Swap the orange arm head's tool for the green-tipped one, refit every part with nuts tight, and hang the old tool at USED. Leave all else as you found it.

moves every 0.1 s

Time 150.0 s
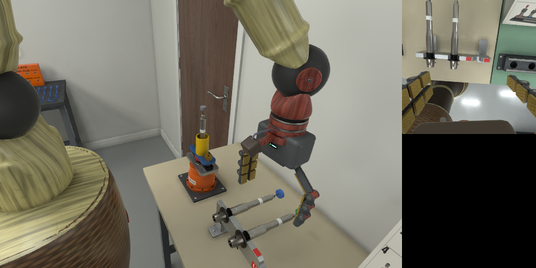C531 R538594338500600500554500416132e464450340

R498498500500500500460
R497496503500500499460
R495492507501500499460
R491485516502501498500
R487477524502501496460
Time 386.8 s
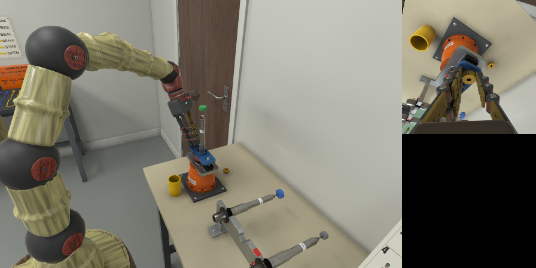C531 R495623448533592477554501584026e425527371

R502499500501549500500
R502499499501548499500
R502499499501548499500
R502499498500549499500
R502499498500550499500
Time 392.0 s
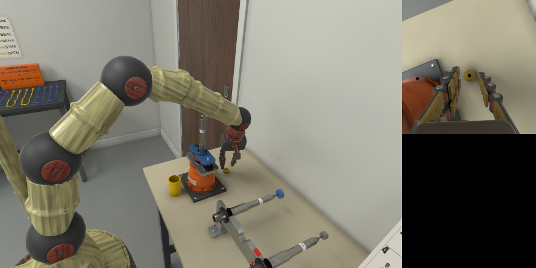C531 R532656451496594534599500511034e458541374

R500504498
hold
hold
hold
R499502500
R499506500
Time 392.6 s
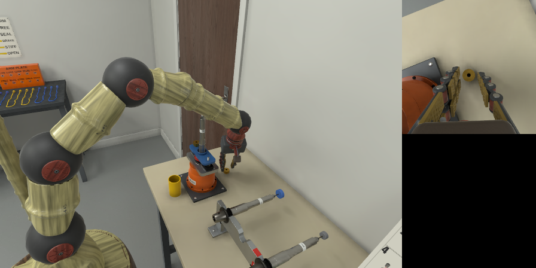C531 R532658451496594535599500511034e458542375

R499511500
R500513499
R500510499
R499505499
R499501499
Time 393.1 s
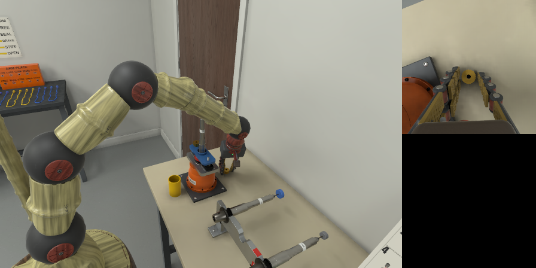C531 R532664451496594535599500511034e460544376

hold
hold
hold
R500498499500500499482
hold
hold
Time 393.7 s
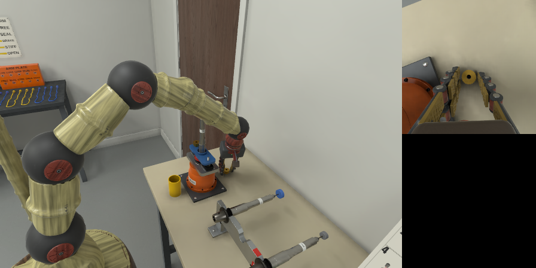C531 R532664451497594535599499511032e460544376

hold
hold
hold
hold
hold
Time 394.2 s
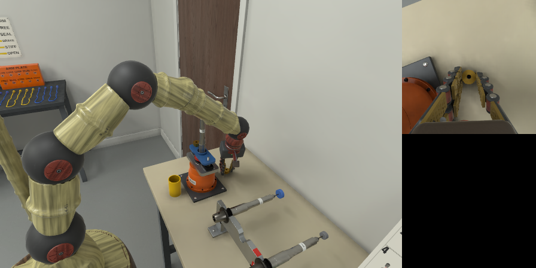C531 R532664451497594535599499511026e460544376

R500497498
R500494498
R499488497500496500500
R497479495500491500500
R495470491500484500500
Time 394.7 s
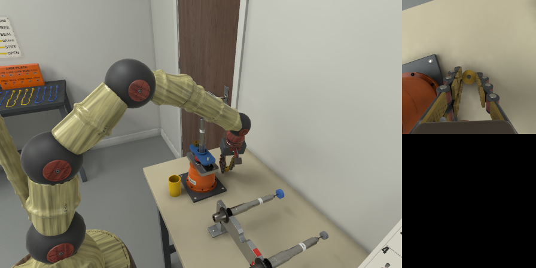C531 R531658450494594534598499519026e459543375

R492460488500477500500
R491454486500471501500
R490450484500467501500
R490451483500465501500
R489450483500464501500
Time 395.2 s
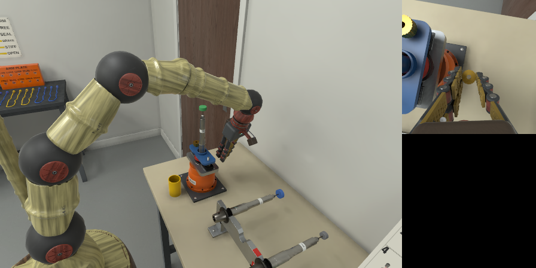C531 R526636443478594527574498567026e457538371

R488450482500464501500
R488453480500464500500
R486459476500464500500
R482468471499464501500
R480480469499466501500
